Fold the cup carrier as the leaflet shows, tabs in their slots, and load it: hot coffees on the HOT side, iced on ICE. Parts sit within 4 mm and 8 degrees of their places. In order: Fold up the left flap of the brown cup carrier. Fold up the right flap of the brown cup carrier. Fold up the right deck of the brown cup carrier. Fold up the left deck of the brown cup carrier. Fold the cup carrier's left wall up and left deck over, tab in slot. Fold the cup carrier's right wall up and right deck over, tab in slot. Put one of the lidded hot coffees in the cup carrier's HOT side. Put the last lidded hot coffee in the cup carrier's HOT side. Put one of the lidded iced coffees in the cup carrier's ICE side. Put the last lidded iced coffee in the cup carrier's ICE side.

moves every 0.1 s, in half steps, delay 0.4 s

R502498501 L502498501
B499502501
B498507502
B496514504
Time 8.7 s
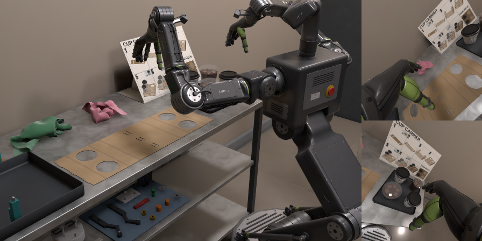C526 R559641723500600500442500582096t515488623i521606624m504606625r487607622l472604602e624612758 L472635654500600500558500418096t515512623i521394624m504394625r487393622l472396602e505645592

B494521506
B492528508
B490534509
B488539511
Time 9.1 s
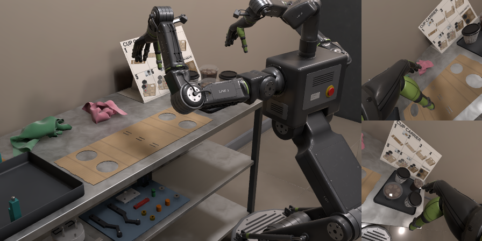C526 R558641722500600500442500581096t515488623i521606624m504606625r487607622l472604602e623612757 L471635653500600500558500419096t515512623i521394624m504394625r487393622l472396602e505645590

R504498498 L504496498 B486544513
B485548514
B484552515
B483555516
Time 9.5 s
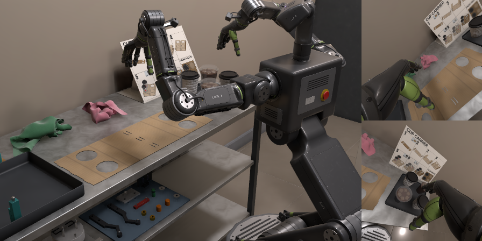C526 R548641709500600500440500580096t515488623i521606624m504606625r487607622l472604602e613612747 L462636638500600500560500420096t515512623i521394624m504394625r487393622l472396602e499645578

B482557517
B482558517
B482558517
B482558516
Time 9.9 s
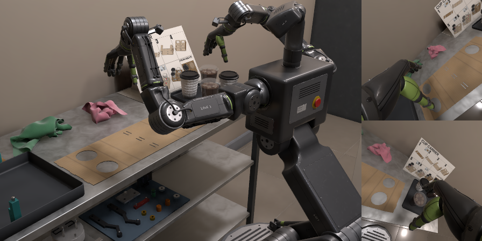C526 R532641688500600500436500577096t515488623i521606624m504606625r487607622l472604602e596612729 L450635612500600500564500423096t515512623i521394624m504394625r487393622l472396602e489645556

B483556516
B484554516
B484551515
L503498502 B485547513
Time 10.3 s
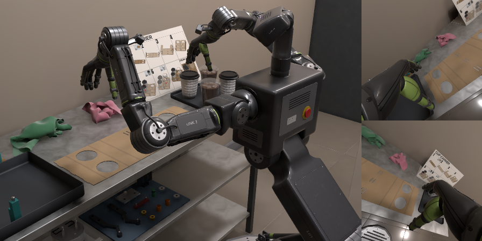C526 R514641661500600500432500574096t515488623i521606624m504606625r487607622l472604602e577612707 L436635581500600500568500426096t515512623i521394624m504394625r487393622l472396602e479645527

B487543512
B489538511
B490532510
B492526508
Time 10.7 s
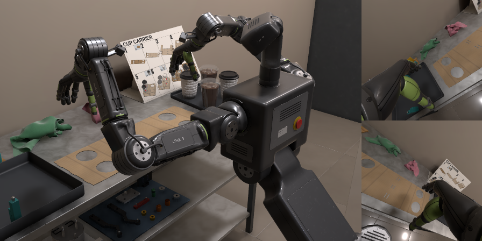C526 R500641636500600500429500570096t515488623i521606624m504606625r487607622l472604602e560612684 L425636553500600500571500429096t515512623i521394624m504394625r487393622l472396602e470645500

B494519505
B497512503
B499506502
hold
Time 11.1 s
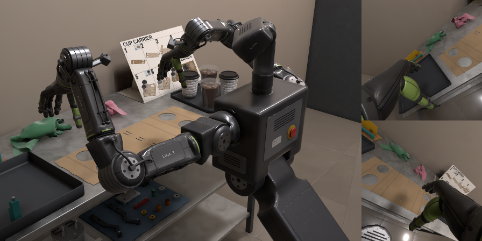C526 R490641619500600500427500568096t515488623i521606624m504606625r487607622l472604602e548612668 L419636533500600500573500432096t515512623i521394624m504394625r487393622l472396602e465645481

hold
hold
hold
hold
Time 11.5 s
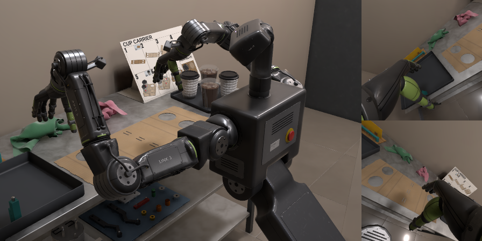C526 R488641614500600500426500567096t515488623i521606624m504606625r487607622l472604602e544612662 L417635528500600500574500433096t515512623i521394624m504394625r487393622l472396602e463644474

R503500499
R503504499496500500500
R501512494489502498500e499502502
R500520488484504495500e502500501
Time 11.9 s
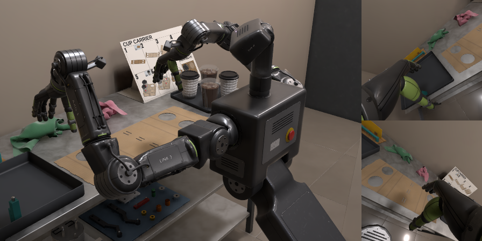C526 R488641614500600500426500567096t515488623i521606624m504606625r487607622l472604602e544612662 L417636528500600500574500432096t515512623i521394624m504394625r487393622l472396602e463645474

R501526482480504495500e502502504
R501534478474506494500e503506506
R503538471467510493500e502508508
R503542467460514489500e503510511
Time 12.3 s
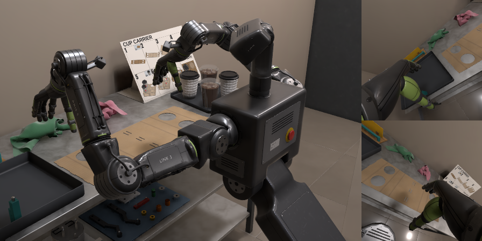C526 R488643613501600495427504568096t515488623i521606624m504606625r487607622l472604602e544613663 L417635528500600500574500432096t515512623i521394624m504394625r487393622l472396602e463645474

R506542462454518487500e505512512
R507540456449522484500e506512513
R508536451444528481500e506512513
R505526447439536478500e508514514
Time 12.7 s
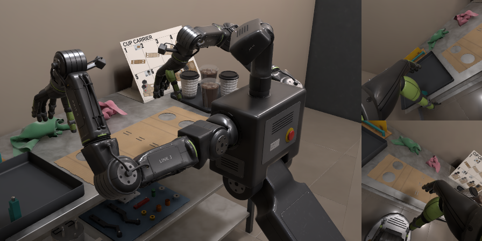C526 R488651606506596473432524569096t515488623i521606624m504606625r487607622l472604602e545614664 L417635528500600500574500432096t515512623i521394624m504394625r487393622l472396602e463645474

R504516445434542473500e508516514
R498500443430548469500e507518516
R488484445427554467500e508514514
R478466450424558463500e508514514
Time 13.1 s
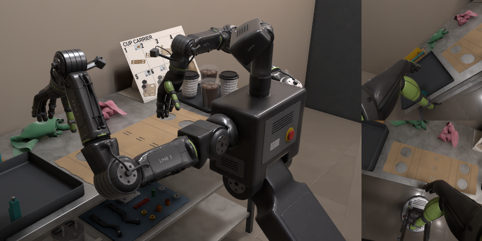C526 R489659594509576436451559564096t515488623i521606624m504606625r487607622l472604602e546617667 L417635528500600500574500433096t515512623i521394624m504394625r487393622l472396602e463645474

R469448459421560461500e506516513
R455432469417564456500e506516513
R446420485414564452500e506514510
R438412503413564451500e505512507
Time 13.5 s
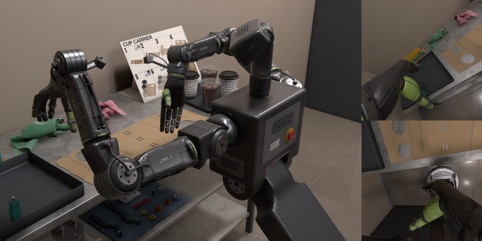C526 R486657581491532406489594533096t515488623i521606624m504606625r487607622l472604602e548620671 L417636528500600500574500432096t515512623i521394624m504394625r487393622l472396602e463645474

R432412521412564449500e503512506
R428418539409564445500e502514508
R429430558409562442500e502514508
R432450574411560441500
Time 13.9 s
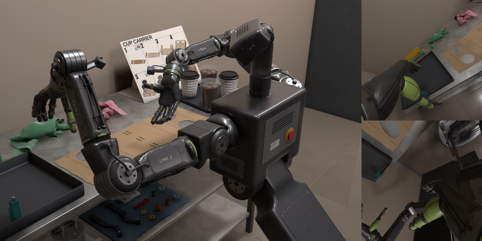C526 R476642575453489412521595477096t515488623i521606624m504606625r487607622l472604602e550623673 L417636528500600500574500433096t515512623i521394624m504394625r487393622l472396602e463645474

R439472585412558440500
R449494588414558441500
R462516589419556441500e500514504
R476536585421554440500e500514504
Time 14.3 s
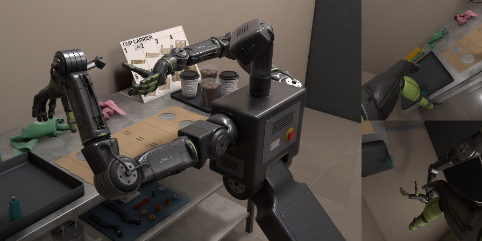C526 R458625585411474461525545414096t515488623i521606624m504606625r487607622l472604602e551625675 L417635528500600500574500433096t515512623i521394624m504394625r487393622l472396602e463645474

R489552579426552441500e498512503
R503560571432552442500e499506502
R515568562440550444500e499508502
R526568550445548447500
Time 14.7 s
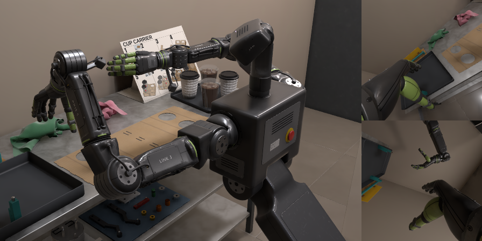C526 R445627608403518514481472406096t515488623i521606624m504606625r487607622l472604602e552627676 L417636528500600500574500433096t515512623i521394624m504394625r487393622l472396602e463645474

R537566540451546449500
R544562532456542452500
R548556525462538455500
R549548519469534459500
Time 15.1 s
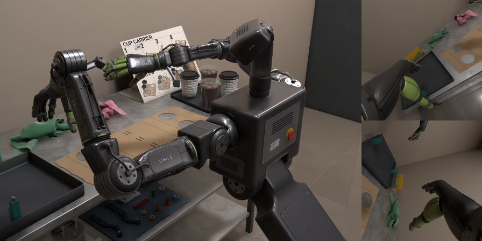C526 R447644623431567526433452443096t515488623i521606624m504606625r487607622l472604602e552629677 L417636528500600500574500433096t515512623i521394624m504394625r487393622l472396602e463645474

R549542512473530463500
R546534508478526466500
R543526506482522471500
R535518504488518477500
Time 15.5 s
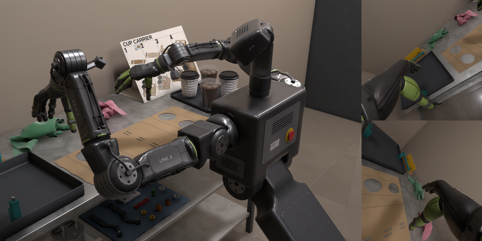C526 R457658630467593515406470482096t515488623i521606624m504606625r487607622l472604602e553631678 L417636528500600500574500433096t515512623i521394624m504394625r487393622l472396602e463645474

R527514502491514483500e496506500
R518508501494508490500
R512502500497504494500
R506498501
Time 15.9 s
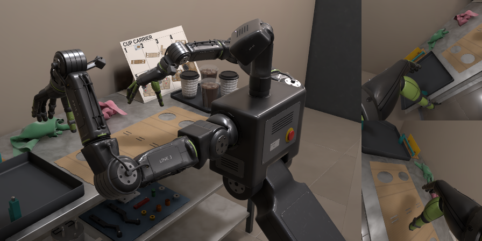C526 R468666631492600503400492504096t515488623i521606624m504606625r487607622l472604602e554631679 L417636528500600500574500432096t515512623i521394624m504394625r487393622l472396602e463645474

hold
hold
hold
hold
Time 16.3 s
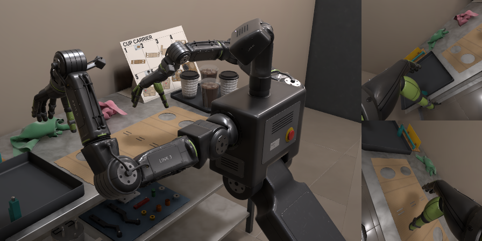C526 R471668631500600500401500510096t515488623i521606624m504606625r487607622l472604602e553632679 L417636528500600500574500433096t515512623i521394624m504394625r487393622l472396602e463645474

hold
R504496500
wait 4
L502500501
L499504502501498498500
L498510503501496498500
L496514502502494497500
L494518503502494497500
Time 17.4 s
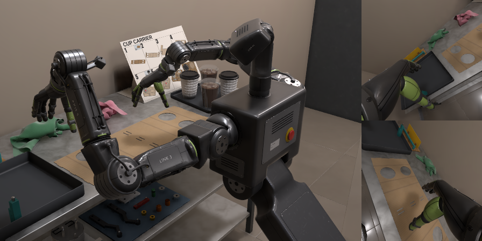C526 R471668631500600500401500510096t515488623i521606624m504606625r487607622l472604602e554632679 L417636528500600500574500433096t515512623i521394624m504394625r487393622l472396602e463645474

L492522507503494495500
L491526511503492495500
Re500500500 L490530513503492495500e495524504
L490534517503492495500e492528507
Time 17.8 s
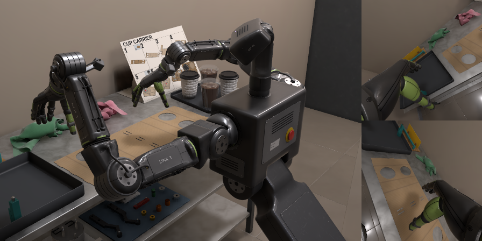C526 R471668631500600500401500510096t515488623i521606624m504606625r487607622l472604602e554632679 L416637529501600501575499434096t515512623i521394624m504394625r487393622l472396602e463646474

L489538523506492494500e493528508
L488540528504492493500e488526512
L490542533504494493500e490526513
L492540542506494494500e489528515
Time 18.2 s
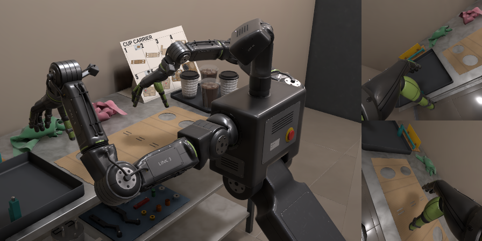C526 R471668631500600500401500510096t515488623i521606624m504606625r487607622l472604602e554632679 L413644530506600503579497439096t515512623i521394624m504394625r487393622l472396602e463649474

L493542547504496493500e482526522
L495540553503498495500e480524526
L499538557502498497500e483524525
L501536566502498497500
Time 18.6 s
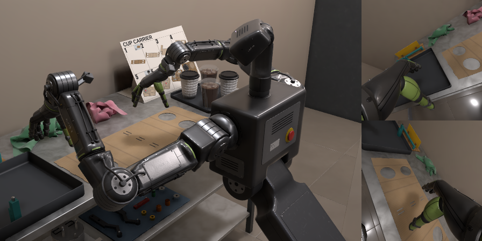C526 R471668631500600500401500510096t515488623i521606624m504606625r487607622l472604602e554631679 L411653537511599507582495443096t515512623i521394624m504394625r487393622l472396602e461655477

L505534570502500497500e479516532
L509530572501502498500e479512532
L511526573500504500500e479504532
L515520574501504503500e480496530
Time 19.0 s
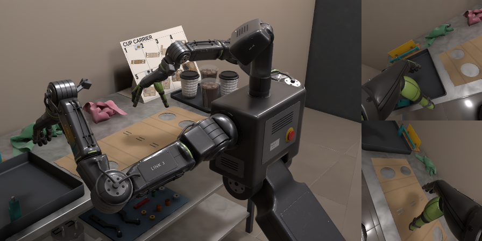C526 R471668631500600500401500510096t515488623i521606624m504606625r487607622l472604602e554631679 L409663548515598509583493445096t515512623i521394624m504394625r487393622l472396602e457660482

L518518573500504504500e480498535
L522516570497506505500e481494533
L523514569497506505500e482486531
L521510563499506506500e483486534
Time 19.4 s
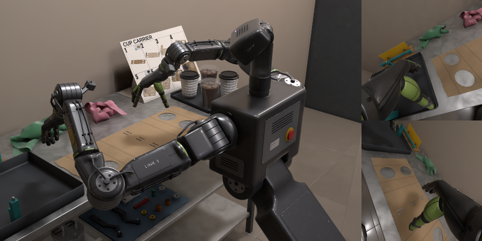C526 R471668631500600500401500510096t515488623i521606624m504606625r487607622l472604602e554632679 L410670564517598509582491444096t515512623i521394624m504394625r487393622l472396602e452662489

L522508557498506508500e486488529
L524506551498504508500e488484525
L522504545498504508500e489478523
L520504542497504510500e490478522
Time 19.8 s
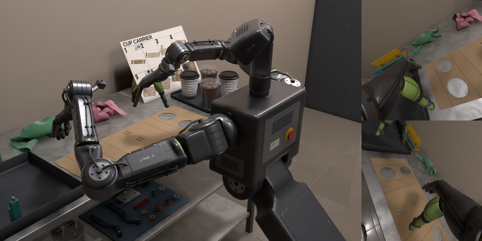C526 R471668631500600500401500510096t515488623i521606624m504606625r487607622l472604602e554632679 L413674578515599507580492441096t515512623i521394624m504394625r487393622l472396602e447660497

L518502536495506509500e490480524
L515502530496504507500e492482521
L514502524499502506500e495482513
L512502519499502506500e496486511
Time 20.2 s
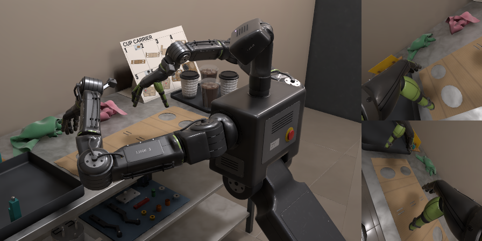C526 R471668631500600500401500510096t515488623i521606624m504606625r487607622l472604602e554631679 L418676590510599505578495438096t515512623i521394624m504394625r487393622l472396602e444657504

L510498515499502506500e496488511
L507496511498502503500e497490510
L506498506499502502500e498496508
L505498503e498500503
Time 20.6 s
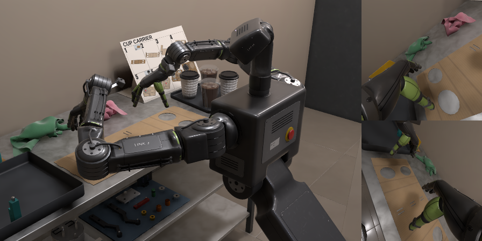C526 R471668631500600500401500510096t515488623i521606624m504606625r487607622l472604602e553631679 L421678598503600501577498436096t515512623i521394624m504394625r487393622l472396602e442652508

L504498500e499500502
Le500500500
hold
hold
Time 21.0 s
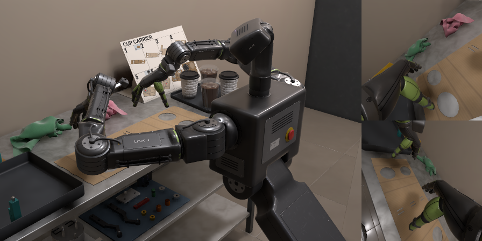C526 R471668631500600500401500510096t515488623i521606624m504606625r487607622l472604602e553631679 L422678601500600500576500435096t515512623i521394624m504394625r487393622l472396602e442650510

hold
hold
L504496500
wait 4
Li498500500m500513500r500505501
L503496499i496500500m500539491r500528499l501515506
Li495500500m501557468r501560478l505546502
Lm502547454r502559452l507563478
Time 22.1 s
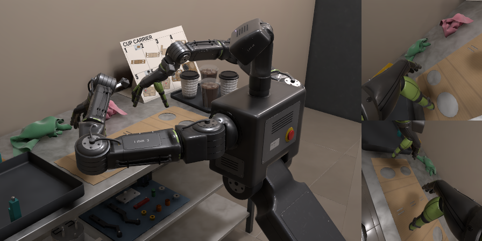C526 R471668631500600500401500510096t515488623i521606624m504606625r487607622l472604602e554631679 L422678601500600500576500434096t515512623i521394624m504394625r487393622l472396602e442650510

Li498500500m502523460r504535447l506548454
Ll503520459
Lm500501492r500500488l501501477
Lm500500498r500500497l501499495
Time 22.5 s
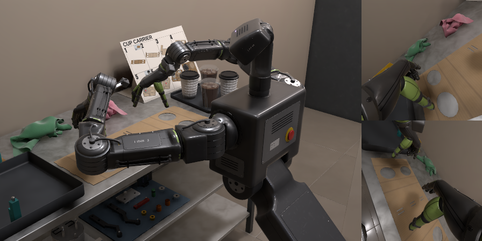C526 R471668631500600500401500510096t515488623i521606624m504606625r487607622l472604602e554631679 L422678601500600500576500434078t515512623i517395624m505444606r486440612l474428609e442650510

Lm500500499l501500498
Ri498500500m500487500r500495501 Ll500500498
Ri496500500m500461491r500472499l501485506
Ri495500500m501443468r501440477l505454502
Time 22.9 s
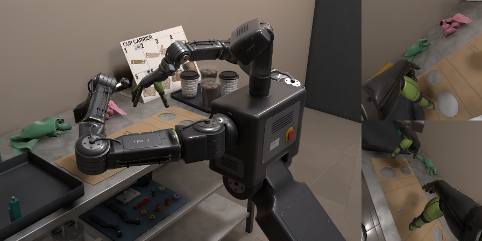C526 R471668631500600500401500510096t515488623i521606624m504606625r487607622l472604602e554631679 L422678601500600500576500434072t515512623i516395624m506456575r490460567l478462562e442650510

Rm502453454r502441452l507437478
Ri498500500m502477460r505466447l506452454
Rr502492467l504480458
Rm501499492l501499479
Rl500501493
